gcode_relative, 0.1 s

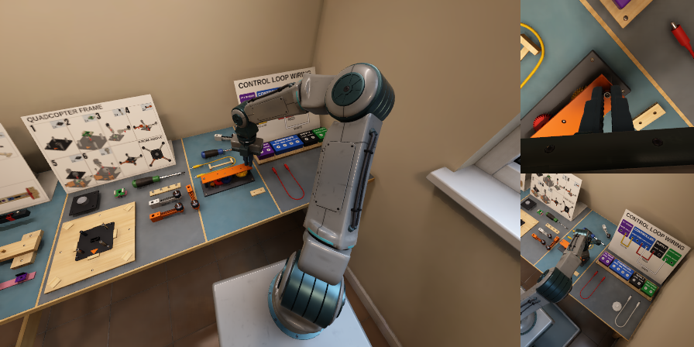R 549 7 75, 2 -1 -100, -53 -85 0, 8. Base. Camera -1 127 643, 63 -19 -75, -29 -96 0

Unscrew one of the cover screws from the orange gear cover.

G91 G1 X-0.3 Y0.1 Z0.0 A0.0 B0.2 C-5.4 S0.0
